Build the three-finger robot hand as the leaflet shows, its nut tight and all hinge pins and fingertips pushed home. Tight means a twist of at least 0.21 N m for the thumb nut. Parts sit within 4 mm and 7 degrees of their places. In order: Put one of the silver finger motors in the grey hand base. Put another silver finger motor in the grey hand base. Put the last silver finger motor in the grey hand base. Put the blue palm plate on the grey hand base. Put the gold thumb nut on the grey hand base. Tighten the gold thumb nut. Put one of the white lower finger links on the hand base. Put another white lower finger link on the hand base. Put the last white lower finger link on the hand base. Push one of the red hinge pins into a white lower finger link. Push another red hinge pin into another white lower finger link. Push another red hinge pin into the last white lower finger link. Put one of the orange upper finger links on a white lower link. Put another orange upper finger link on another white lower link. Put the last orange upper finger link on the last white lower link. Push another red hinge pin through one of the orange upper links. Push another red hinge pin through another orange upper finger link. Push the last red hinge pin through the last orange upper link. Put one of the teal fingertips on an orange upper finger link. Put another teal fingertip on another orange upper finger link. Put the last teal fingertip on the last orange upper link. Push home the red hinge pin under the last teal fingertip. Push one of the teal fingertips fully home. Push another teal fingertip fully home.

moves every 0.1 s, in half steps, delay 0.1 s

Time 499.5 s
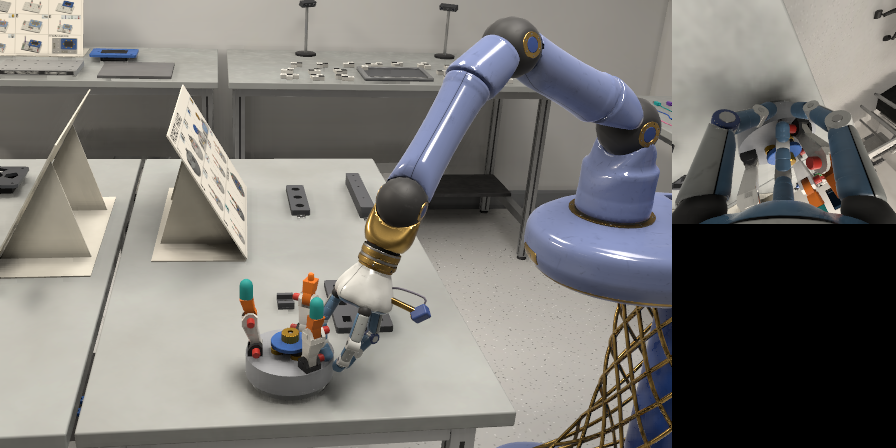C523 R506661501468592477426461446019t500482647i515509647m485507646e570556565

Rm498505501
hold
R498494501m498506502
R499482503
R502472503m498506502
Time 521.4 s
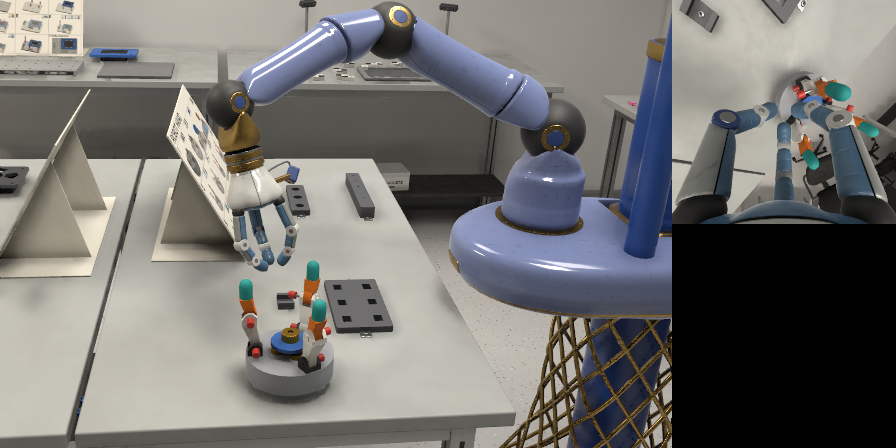C523 R480638534529594482542471414019t500483646i515509646m485509646e524558594

R508524505470424509500
R507524503471430510500
R507526500475442508500
R509526499481458507500
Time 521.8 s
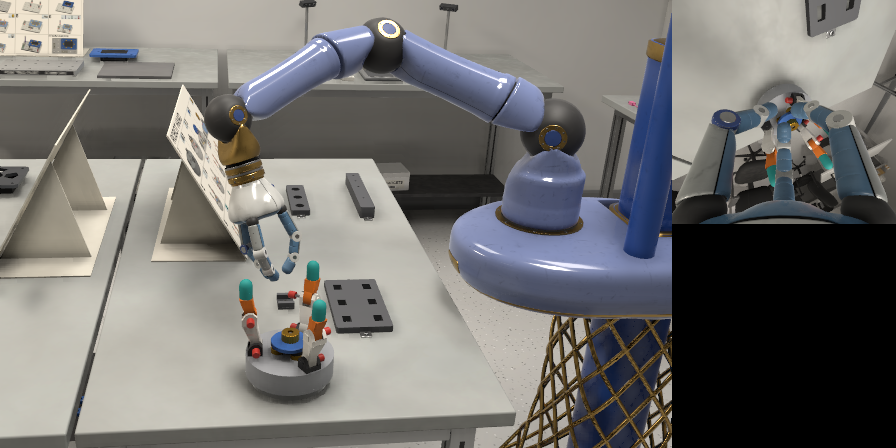C523 R482643535533592479578461452019t500483646i515509646m485509646e521565599

R510526497489474504500
R510524497495488503500
R506516499
R504508500500500500500
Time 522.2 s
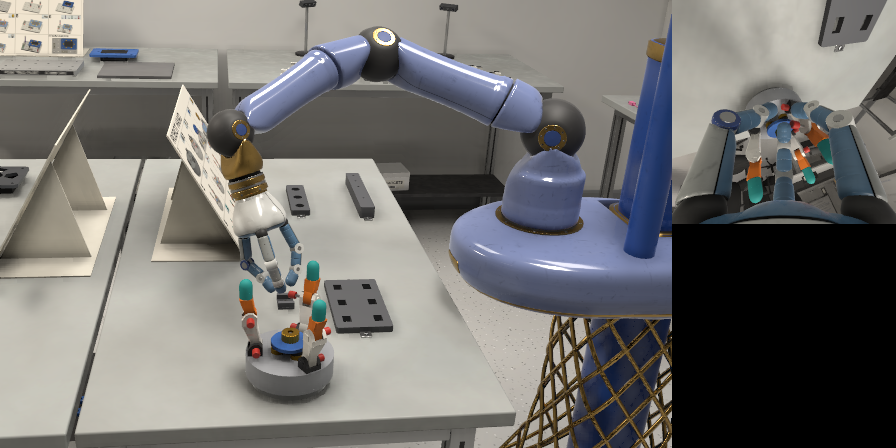C523 R484648535534592478584460464019t500483646i515509646m485509646e520568600

hold
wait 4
R498500501
hold
hold
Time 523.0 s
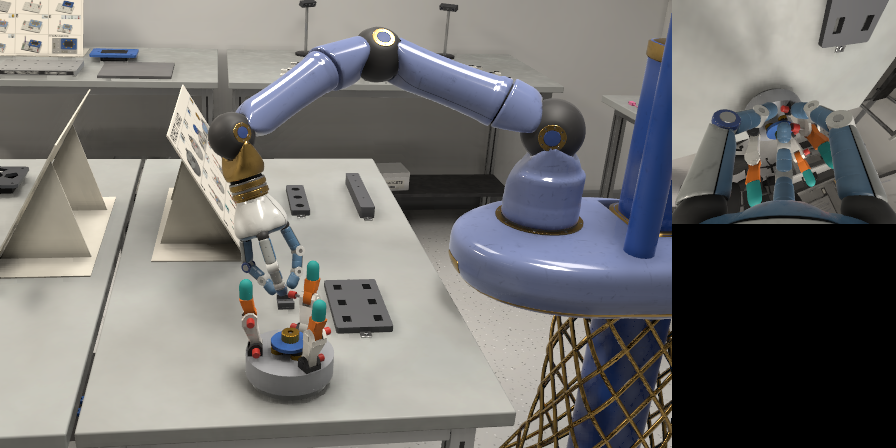C523 R484648535534592478584460464019t500483646i515509646m485509646e520568600

hold
R505500497
R510500497
R513500495
R513500495
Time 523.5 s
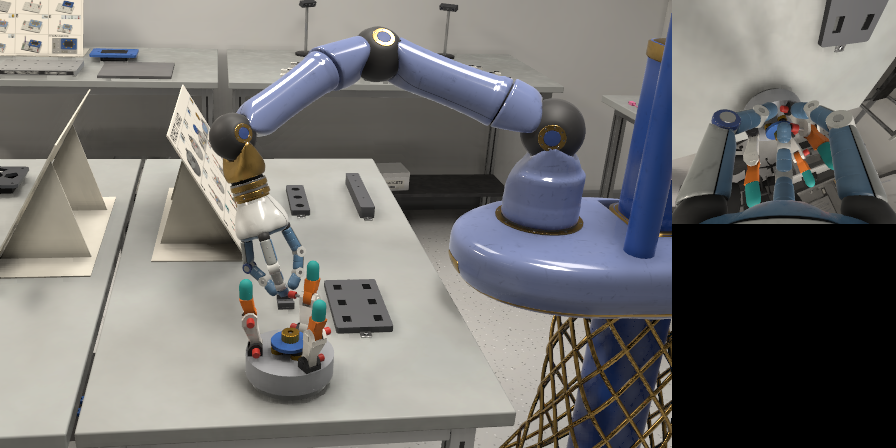C523 R485648534534592478584460464019t500483646i515509646m485509646e520567600

R514500492
R514500492
R510500494
R508500498
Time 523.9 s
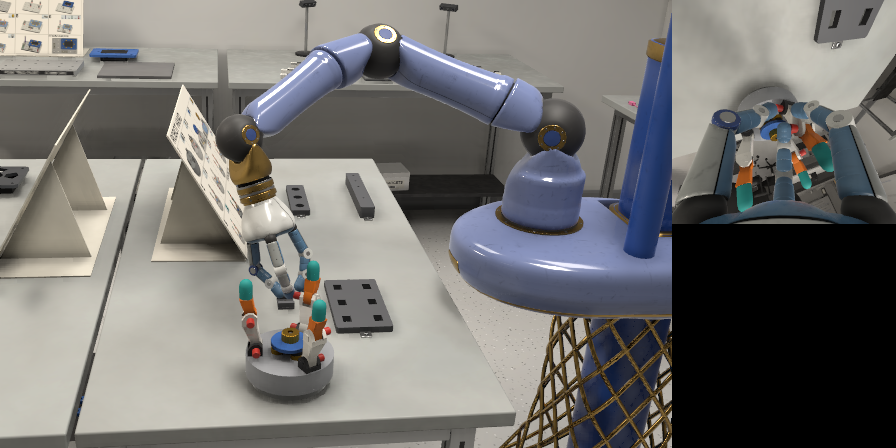C523 R488649533534592478584460464019t500483646i515509646m485509646e521566600

hold
hold
hold
R497486502t500498500i502501500m498503500
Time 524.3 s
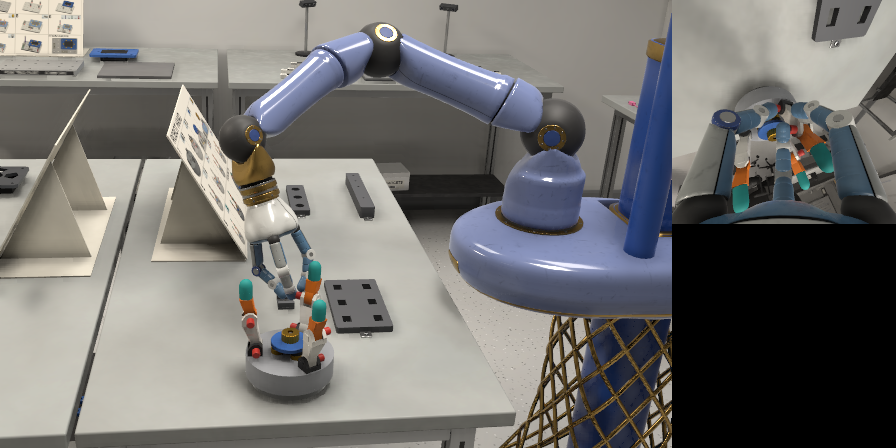C523 R489649533534592478584460464019t500483646i515509646m484508646e521566601

R491470505501500502500t500493500i506503500m493506500
R492452502508500509500
R496440498512500516500m496503500
R505424492517498525500m499500500
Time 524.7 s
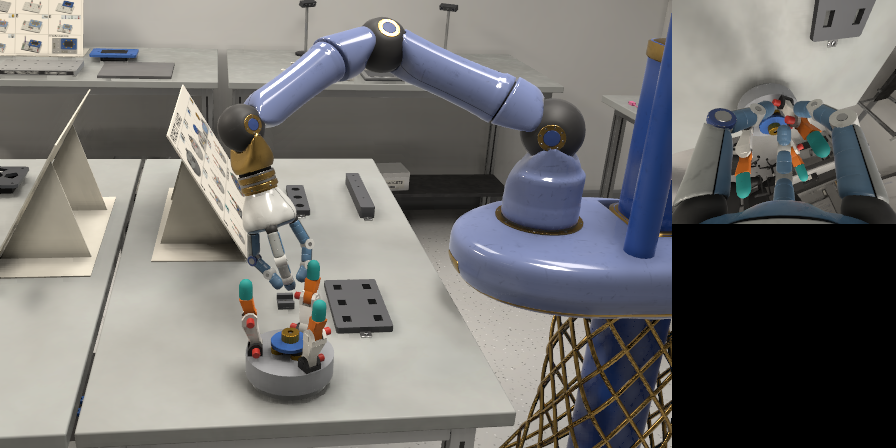C523 R487641533530594481586465463031t500476646i520512646m479513646e524559599

R514414489520500530500
R528424481519500528500e551418476
R538446475517500525500e547434474
R541480475515500521500
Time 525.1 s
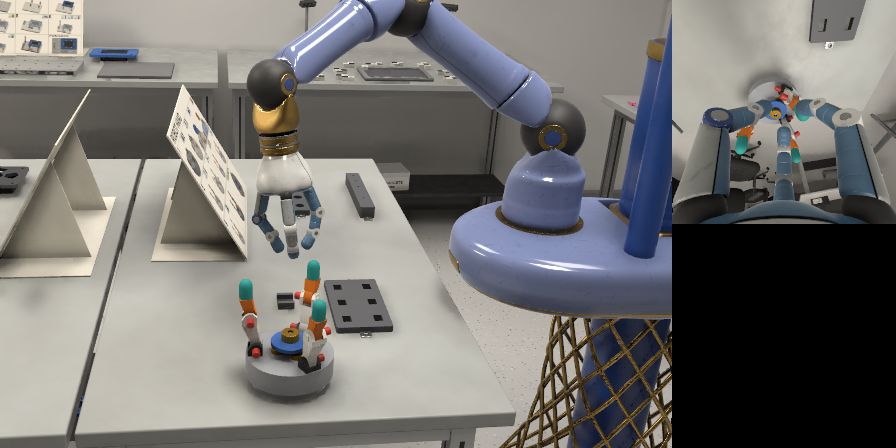C523 R491626530510599493591488460033t500476646i521512646m479512646e534542594

R539508479512500516500
R526526485507498508500
R511528491504500502500
R502520496
